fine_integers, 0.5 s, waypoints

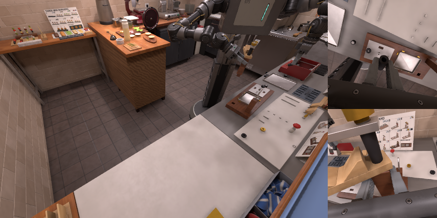R 509 -76 1196, 40 82 -40, 90 -44 0, 32. L 420 260 1172, 0 0 -100, 82 -57 0, 17. Base. Camera 1363 -464 1580, -70 -9 -71, -14 99 0
50924,-7589,119627,-18929,-11789,-12397,3155,41966,26038,117213,27863,14489,-28,1671,0,0,0

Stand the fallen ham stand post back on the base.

50878,-7588,119759,-18907,-11740,-12387,2205,41927,26034,117235,27862,14488,-23,0,0,0,-301
